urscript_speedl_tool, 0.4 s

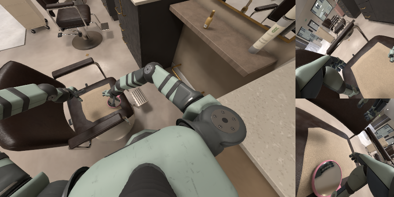R -286 714 341, 0 100 0, -94 0 35, 81, tips 12 -31 89, 18 110 90, 3 111 91, -11 111 88. L -456 584 299, 0 100 2, 61 1 -79, 66, tips 13 1 105, 18 -77 105, 4 -78 105, -10 -78 102. Camera 794, 0 90 43, 100 0 0

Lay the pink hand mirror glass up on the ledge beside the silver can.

speedl(in_tool([0.007, 0.003, 0.010, 0.01, 0.00, -0.04]), a=5) # right
rq_move(0) # right
set_thumb([0.000, 0.000, 0.000]) # right
set_index([0.000, 0.000, 0.000]) # right
set_middle([0.000, 0.000, 0.000]) # right
set_ring([0.000, 0.000, 0.000]) # right
speedl(in_tool([-0.149, -0.063, -0.140, -0.01, 0.00, 0.24]), a=5) # left
rq_move(55) # left
set_thumb([0.000, -0.006, 0.000]) # left
set_index([0.000, 0.000, 0.003]) # left
set_middle([0.000, 0.002, 0.000]) # left
set_ring([0.000, 0.000, 0.000]) # left
